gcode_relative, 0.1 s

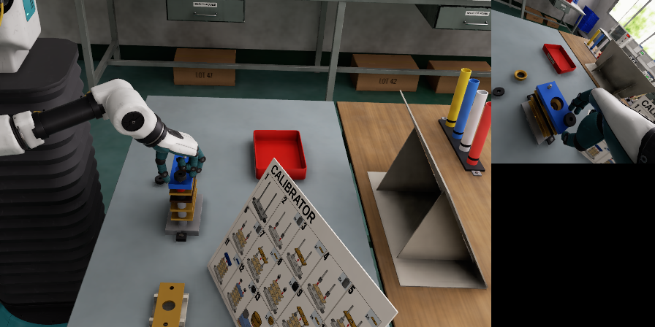R 444 -393 970, -1 0 -100, 90 43 0, 43, tips 15 18 125, 24 76 126, 6 76 125, -10 41 63, -22 40 57. Base. Camera 498 -1347 1683, 8 81 -58, 100 -8 3

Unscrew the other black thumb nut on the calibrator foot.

G91 G1 X0.0 Y0.0 Z0.0 A0.2 B0.3 C-7.2 S43.0
M100 (ring) 0.0 -0.1 0.9
